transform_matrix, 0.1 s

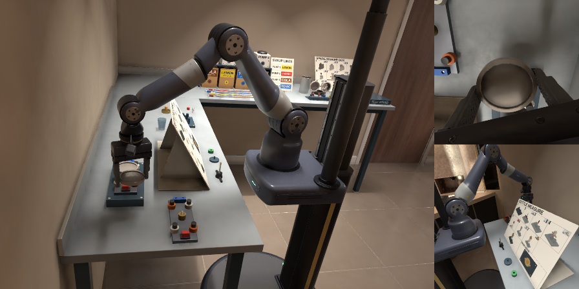R 590 107 130, 0 0 -100, 95 31 0, 78. Base. Camera 554 989 676, -22 -88 -43, -98 19 11
matrix: -0.308 0.951 -0.005 0.590 0.951 0.308 0.001 0.107 0.002 -0.004 -1.000 0.130; gripper: 0.078
base: 0.000 0.000 0.000

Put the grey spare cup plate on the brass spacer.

matrix: -0.449 0.894 -0.006 0.573 0.894 0.449 0.000 0.121 0.002 -0.005 -1.000 0.127; gripper: 0.068
